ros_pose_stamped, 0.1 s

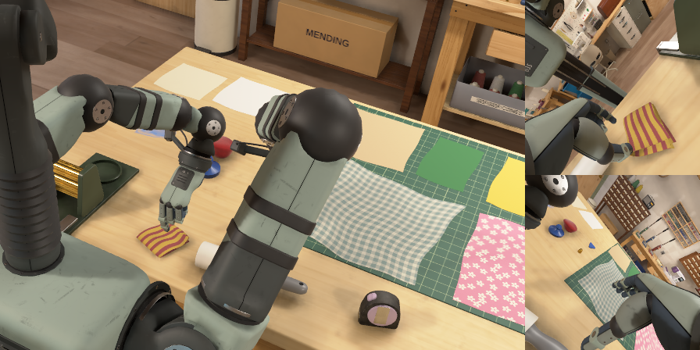R 545 -138 208, 0 0 -100, 100 0 0, 81, tips 13 -10 103, 18 89 104, 3 90 105, -11 90 102. L 503 83 64, 4 1 -100, 100 -1 4, 25, tips 13 -14 104, 13 -65 105, 5 -37 63, -8 -34 56. Camera -358 -437 967, 73 29 -61, 43 -90 9
right_pose: {position: {x: 0.5448, y: -0.1381, z: 0.2076}, orientation: {x: -0.707, y: -0.707, z: 0.001, w: 0.000}}
right_gripper: {position: 0.0806}
right_thumb: {thumb_x: 0.0125, thumb_y: -0.0103, thumb_z: 0.1033}
right_index: {index_x: 0.0178, index_y: 0.0890, index_z: 0.1043}
right_middle: {middle_x: 0.0033, middle_y: 0.0896, middle_z: 0.1053}
right_ring: {ring_x: -0.0106, ring_y: 0.0899, ring_z: 0.1022}
left_pose: {position: {x: 0.5031, y: 0.0826, z: 0.0643}, orientation: {x: 0.711, y: 0.703, z: 0.017, w: 0.008}}
left_gripper: {position: 0.0247}
left_thumb: {thumb_x: 0.0126, thumb_y: -0.0135, thumb_z: 0.1043}
left_index: {index_x: 0.0131, index_y: -0.0649, index_z: 0.1051}
left_middle: {middle_x: 0.0054, middle_y: -0.0366, middle_z: 0.0627}
left_ring: {ring_x: -0.0084, ring_y: -0.0342, ring_z: 0.0557}

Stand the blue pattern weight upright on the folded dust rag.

right_pose: {position: {x: 0.5448, y: -0.1383, z: 0.2075}, orientation: {x: -0.707, y: -0.707, z: 0.000, w: 0.001}}
left_pose: {position: {x: 0.5109, y: 0.0810, z: 0.0706}, orientation: {x: 0.660, y: 0.751, z: 0.025, w: 0.010}}
left_gripper: {position: 0.0248}
left_thumb: {thumb_x: 0.0126, thumb_y: -0.0131, thumb_z: 0.1043}
left_index: {index_x: 0.0131, index_y: -0.0650, index_z: 0.1051}
left_middle: {middle_x: 0.0054, middle_y: -0.0367, middle_z: 0.0629}
left_ring: {ring_x: -0.0083, ring_y: -0.0340, ring_z: 0.0560}
